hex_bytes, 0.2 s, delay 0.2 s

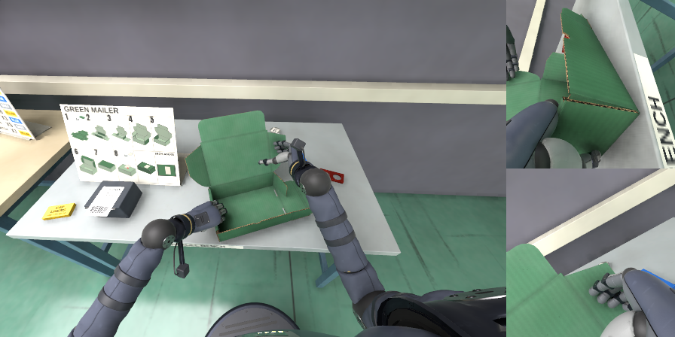R 57 446 473, -75 45 49, 55 1 84, 86, tips 15 -3 124, 21 98 125, 4 96 125, -13 97 122, -27 96 106. L -140 601 307, -11 86 50, -93 9 -37, 4, tips 16 -50 122, 21 -67 125, 4 -70 124, -13 -72 122, -27 -75 109. Base. Head -10 48. Camera 623, 0 74 67, 100 0 0

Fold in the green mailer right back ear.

7FD83C8428027928041998008008008008008007FD80C800800800800800800800800800800800800800FFF800800800800800800800800800800800800800800800800800800800800
